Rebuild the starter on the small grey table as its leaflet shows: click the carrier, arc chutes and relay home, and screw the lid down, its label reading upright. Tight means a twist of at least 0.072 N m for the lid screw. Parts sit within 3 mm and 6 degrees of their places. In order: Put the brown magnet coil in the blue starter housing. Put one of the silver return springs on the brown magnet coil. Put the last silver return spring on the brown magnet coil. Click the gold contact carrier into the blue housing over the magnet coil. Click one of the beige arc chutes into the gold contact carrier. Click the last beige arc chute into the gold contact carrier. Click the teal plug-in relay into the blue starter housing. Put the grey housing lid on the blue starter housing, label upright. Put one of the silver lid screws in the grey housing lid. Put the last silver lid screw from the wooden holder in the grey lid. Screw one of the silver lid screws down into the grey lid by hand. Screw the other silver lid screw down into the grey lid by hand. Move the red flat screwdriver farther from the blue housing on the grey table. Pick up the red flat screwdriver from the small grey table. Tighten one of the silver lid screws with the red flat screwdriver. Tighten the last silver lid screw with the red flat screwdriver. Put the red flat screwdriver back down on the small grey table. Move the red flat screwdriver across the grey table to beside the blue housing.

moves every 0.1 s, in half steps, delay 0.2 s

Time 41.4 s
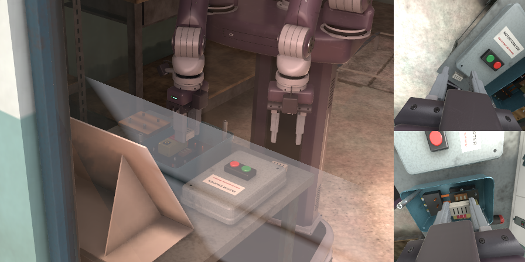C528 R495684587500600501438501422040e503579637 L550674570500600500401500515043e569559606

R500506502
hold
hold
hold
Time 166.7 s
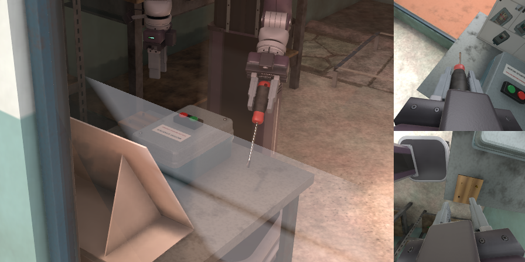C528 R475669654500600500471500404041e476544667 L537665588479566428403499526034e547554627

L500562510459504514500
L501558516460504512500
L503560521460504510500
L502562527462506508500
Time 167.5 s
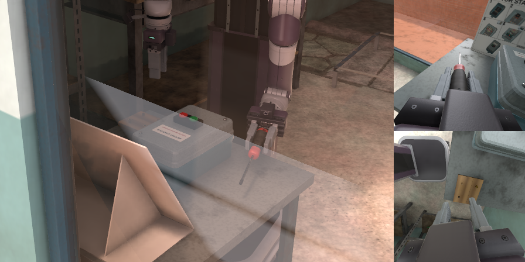C528 R475669654500600500471500404041e476544667 L537691592468516407406499533034e554611635

L495534507
L497524506
L497516504
L499508504
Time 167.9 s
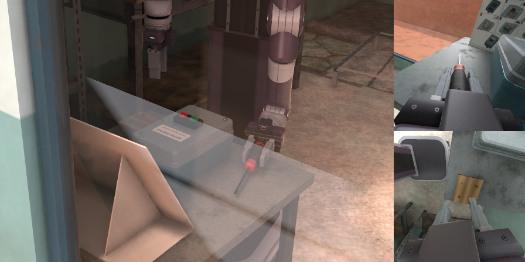C528 R475669654500600501471500404041e476544667 L535701594465511407407499536034e555626643

L500502502500500500514
L500500502500500500507
hold
hold
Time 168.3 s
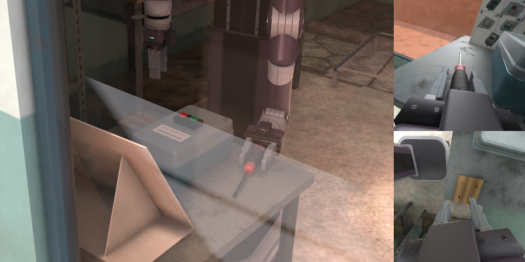C528 R475669654500600501471501404041e476544667 L535702594465511407407499536048e555627643

hold
hold
hold
R474478512500510500500 L501476504504500499500
R446454522500522500500 L501456506511500496506
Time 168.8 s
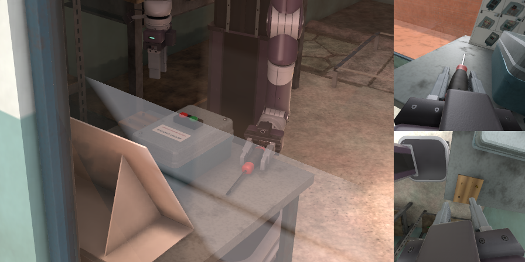C528 R475669654500600501471501404041e476544667 L535702594464512407407499536041e555627643

R420430532498532500500 L502448502523498494500
R407416540500540500500 L502452500534496491500
R402410543500544500500 L506456501542492490500
R406416544502542502500 L510460504546492489500
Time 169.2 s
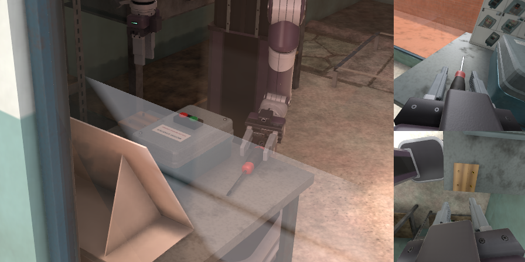C528 R463659658500600500456500410041e468536672 L536695594466524409406498535047e554616638

R424432534502534502500 L513460508551492486500
R446450524502524502500 L513460510551494482503
R472472512502512502500 L510462512552498478500
L506462511550502476496
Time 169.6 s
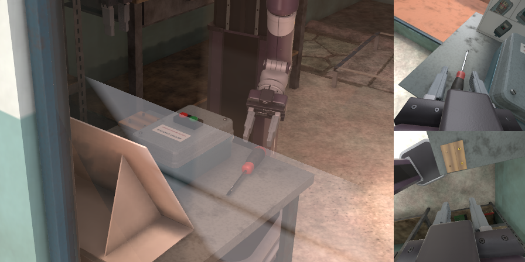C528 R446643665500600499434500425041e457522686 L538687596474556421404496529047e551590629

Re502500500 L503460509551506474500e484378501
L499460504551512474500
L494456501550518476500
L492454497550520478500
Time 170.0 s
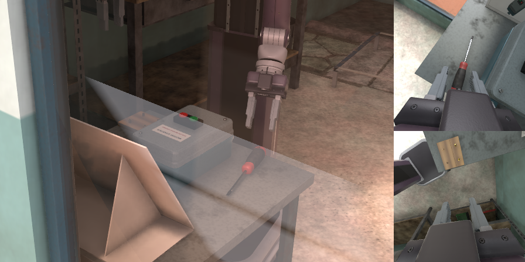C528 R444641666500600500431500427041e457519689 L539679597485583447405503531046e547565626

L491450493550522480500
L493446491548522481500
L495446493541520484500
L495452495534516489500
